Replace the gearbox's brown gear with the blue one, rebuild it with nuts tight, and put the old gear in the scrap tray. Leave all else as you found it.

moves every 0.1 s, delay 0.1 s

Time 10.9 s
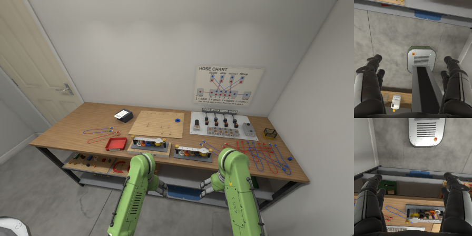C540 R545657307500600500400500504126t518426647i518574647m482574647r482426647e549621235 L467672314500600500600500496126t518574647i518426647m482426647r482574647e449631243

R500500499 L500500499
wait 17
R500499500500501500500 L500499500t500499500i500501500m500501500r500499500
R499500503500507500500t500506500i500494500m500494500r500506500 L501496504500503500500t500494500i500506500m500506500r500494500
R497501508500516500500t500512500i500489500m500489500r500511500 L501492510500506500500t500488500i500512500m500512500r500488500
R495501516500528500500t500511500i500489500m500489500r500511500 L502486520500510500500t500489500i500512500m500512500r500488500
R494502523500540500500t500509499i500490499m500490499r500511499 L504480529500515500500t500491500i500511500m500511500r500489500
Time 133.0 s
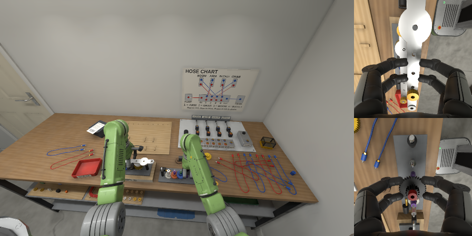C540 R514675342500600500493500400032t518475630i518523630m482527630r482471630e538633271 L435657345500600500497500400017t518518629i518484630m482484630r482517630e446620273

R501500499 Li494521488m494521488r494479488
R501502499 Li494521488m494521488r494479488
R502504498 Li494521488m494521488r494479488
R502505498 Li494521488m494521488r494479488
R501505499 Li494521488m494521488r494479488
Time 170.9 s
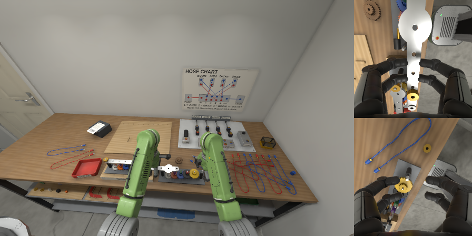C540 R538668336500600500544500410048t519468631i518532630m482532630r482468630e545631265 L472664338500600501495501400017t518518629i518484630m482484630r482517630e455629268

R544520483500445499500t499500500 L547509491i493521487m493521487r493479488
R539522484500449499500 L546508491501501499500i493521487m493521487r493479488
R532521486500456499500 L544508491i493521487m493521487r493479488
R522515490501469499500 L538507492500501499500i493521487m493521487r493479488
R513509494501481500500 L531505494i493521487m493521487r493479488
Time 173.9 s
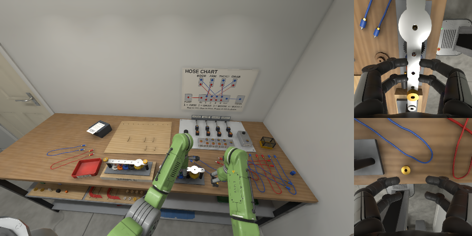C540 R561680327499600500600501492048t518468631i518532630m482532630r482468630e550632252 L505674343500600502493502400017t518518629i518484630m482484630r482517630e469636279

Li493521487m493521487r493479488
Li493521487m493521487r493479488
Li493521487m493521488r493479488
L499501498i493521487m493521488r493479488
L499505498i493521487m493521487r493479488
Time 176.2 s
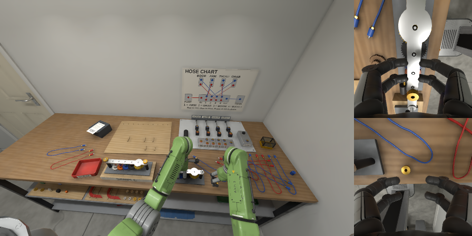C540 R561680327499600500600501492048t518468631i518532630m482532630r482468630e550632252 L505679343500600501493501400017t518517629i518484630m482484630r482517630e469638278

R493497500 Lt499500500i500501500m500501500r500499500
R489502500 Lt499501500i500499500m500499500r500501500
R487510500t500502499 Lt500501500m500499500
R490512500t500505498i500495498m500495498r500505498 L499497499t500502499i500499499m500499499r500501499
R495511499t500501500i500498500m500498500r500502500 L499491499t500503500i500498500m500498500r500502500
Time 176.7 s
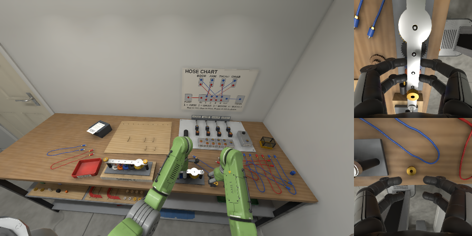C540 R557683327500600500600500492038t518473630i518527630m482527630r482473630e549633252 L506679343500600501493501400022t518520630i518482631m482482630r482519630e469638278

R498507499t500503499i500493498m500493498r500507498 L499481499t500510502i500489500m500490500r500509500
Rt500499501i500502501m500502501r500498501 L498472499t500507501r500509500
L489472500i500493500m500493500r500506500
L477478500500501500500
L468487501
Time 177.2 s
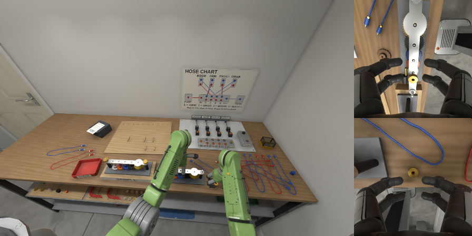C540 R556685327499600500600501492035t518474630i518525630m482525630r482475630e549634251 L502668343500600501493501400040t518528630i518472631m482472630r482528630e468633279

L463494502
L468498502499500501500
L479499500
L490499499
L497499499
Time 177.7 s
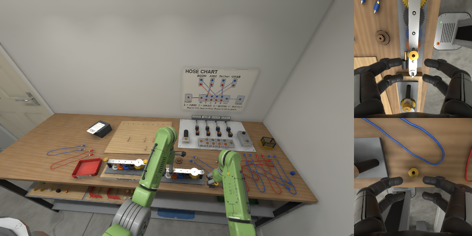C540 R556685327500600500600500492036t518474630i518526630m482526630r482474630e549634251 L487665344500600500492501400040t518528630i518472631m482472630r482528630e462631277

Le498479496
hold
Lt500498500i500501500
R500503499 L499503500m500501500r500499500
R500508499 L500508499
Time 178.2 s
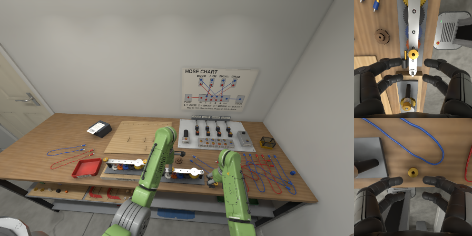C540 R556686327500600500600501492036t518474630i518526630m482526630r482474630e549634251 L487665344500600500492500400039t518527630i518472631m482472630r482528630e462631277

R500515499 L500515499e499508498
R500522500e500505500 L501522499m500501500r500499500e499509497
R500521499500500499500e500500500 L501521499e499509497
R500514499e500497499 L500514499e499506498
R500507499501500500500 L499507498e499503498
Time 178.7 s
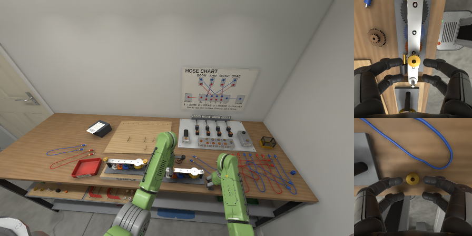C540 R557694327500600499600500492036t518474630i518526630m482526630r482474630e549635251 L487674344500600500492500400037t518526630i518473631m482473630r482527630e461634275

R500502499 L499502498
hold
hold
Rt500501500 Li500501500
Rt500507500i500494500m500494500r500506500 Lt500495500i500506500m500506500r500494500
R499499499t500512500i500489500m500489500r500511500 Lt500489500i500512500m500512500r500488500
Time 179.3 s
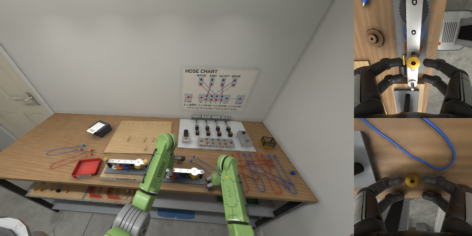C540 R557696327500600500600500492036t518474630i518526630m482526630r482474630e549635251 L487675344500600500492500400037t518526630i518473631m482473630r482527630e461635275

Ri500488500m500488500r500512500 Lt500489500i500512500m500512500r500488500
Rt500502500i500496500m500496500r500504500 Lt500492500i500505500m500505500r500495500
Rt500496499i500498498m500500499r500500499 Lt500506500i500500499m500505500r500495500
Rt500499497i500495496m500499497r500501497 Lt500504498i500505497m500502499r500498499
Rt500502497i500494496m500496497r500504497 Lt500501497i500509495m500505497r500495497
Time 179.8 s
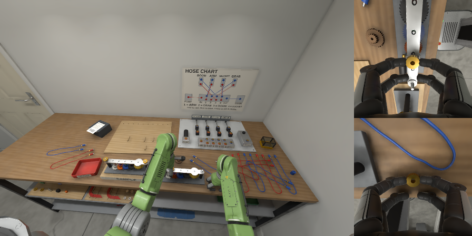C540 R557696327500600500600500492022t518481631i518519631m482517630r482483630e549635251 L487675344500600500492500400021t518518631i518480632m482485631r482515631e461635275

Lt500494497i500513495m500508496r500492496
Rt500506498i500493498m500494498r500506498 Li500510497
Rm500495499r500505499 Lt500493498m500506498r500494498
Rt500506498i500493498
Rt501506498i500491497m500497500r500503500 Li500509496
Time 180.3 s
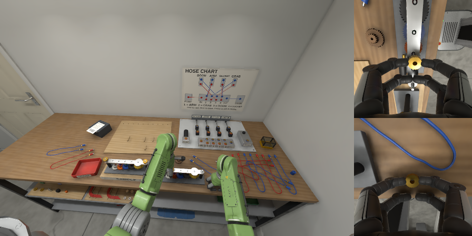C540 R557696327500600500600500492020t518482629i518517630m482511627r482489627e549635250 L487675344500600500492500400019t518520630i518485630m482493627r482507627e461635275

Rt501507498 Lm500501500r500499500
R500496499 L499495499
R500489499 L499488499
R500478499e500502503 L491480499500492500500
R499468499e500505503 L478474498500478500500e492481498
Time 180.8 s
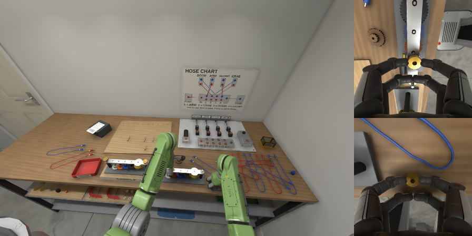C540 R557694327500600500600500492019t519483630i518518631m482508627r482492627e549635250 L487673344500600501492501400019t518520630i518485631m482493627r482507627e461634275

R498461500 L469479498500468500500
R496458501499498500500 L465491498499464500500
R487463504499490500500 L473503498499473500500
R475470510500479500500 L488511499500488500500
R468481515500472500500 L497511499
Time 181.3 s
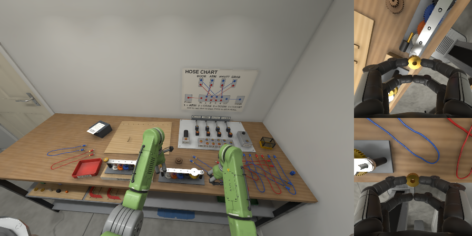C540 R554675329500600501600500499019t519483631i518518631m482508627r482492627e549632254 L473667344500600500542500409019t518520630i518485631m482493627r482507627e456631274

R465491516499471500500 L500505499
R470497513499477500500
R479498508500485500500
R488499503501492501500
hold
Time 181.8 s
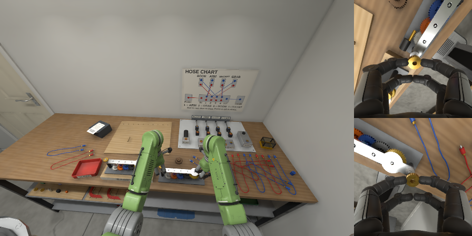C540 R539670336501600499591500542019t519483631i518518631m482508627r482492627e546626261 L472670344500600500544500410019t518520630i518485631m482493627r482507627e456634272

hold
hold
R500500500i501490496
R500503500 L500503500
R501506499 L500506499
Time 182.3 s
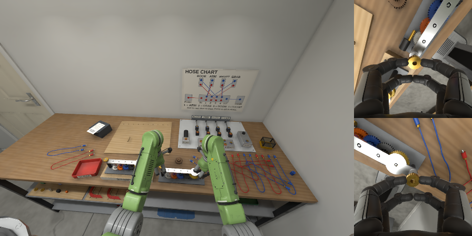C540 R537670336500600500590500544019t519483631i518518631m482508627r482492627e546627262 L472670344500600500544500410019t518520630i518485631m482493627r482507627e456634273

R501506499t499506497i501490495 L500506499
R500505499i501490495 L500505499
Ri501490495 L500503499
Ri501490495
Ri502490495
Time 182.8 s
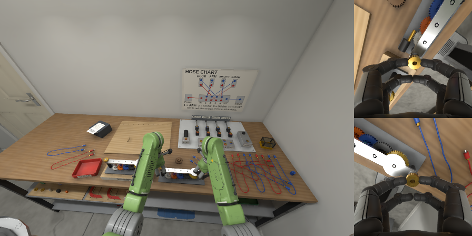C540 R538673336500600500590500544019t518482631i518517631m482508627r482492627e546628262 L472673344500600500544500410019t518520630i518485631m482493627r482507627e456636273

Ri501490495
R500500499i501490496 L500499499
R500502499500501500500i501490496 L500502499500501500500
R499504499500506500500i501490495 L500504500500506500500
R496503498500526500500i501490495 L499503503500526500500
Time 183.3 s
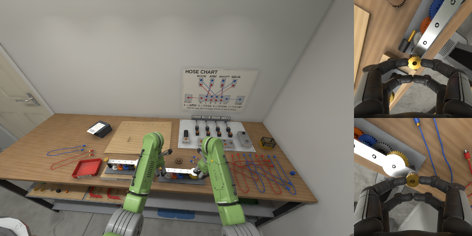C540 R538674336500600500590500544019t518482631i518517631m482508627r482492627e546628262 L472674344500600500543500410019t518520630i518485631m482493627r482507627e456636272

R493501497500547500500i501490495 L498501507500546500500
R491500498500556500500i501490495 L500500509500556500500
R491500500500558500500i501490495 L502500509500558500500
R492500502500558500500i501490495 L504500508501558500500
R492500504500558500500i501491496 L506499506501558500500
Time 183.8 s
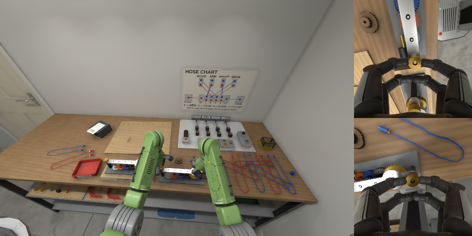C540 R534675336500600500593500464019t518482631i518517630m482508627r482492627e545633263 L473675348500600499464500407019t518520630i518486631m482493627r482507627e456633275

R493500506500558500500i501491496 L507499505500558500500
R495500508500559500500i501491496 L508500503500558500500
R497500508500558500500i501490496 L509500501501558500500
R499500509500558500500i501490496 L509500499501558500500
R501500509500558500500i501490496 L509499497500558500500
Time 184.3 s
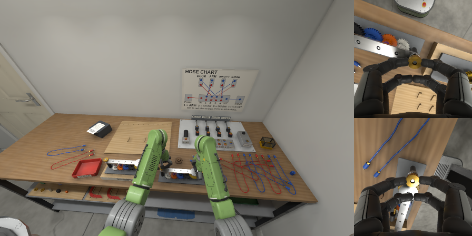C540 R531675340500600500510500400019t518482630i518517630m482508627r482492627e543637268 L477675350500600500400500490019t518520630i518485631m482493627r482507627e458628277

R503499508501558500500i501490496 L508500496500558500500
R505499507501557500500i501490496 L507500494500558500500
R507500506500558501500i501490495 L506499492500558500500
R509500505500558501500i501490495 L504500491500558500500
R509500503500557500500i501490495 L502500490500557500500
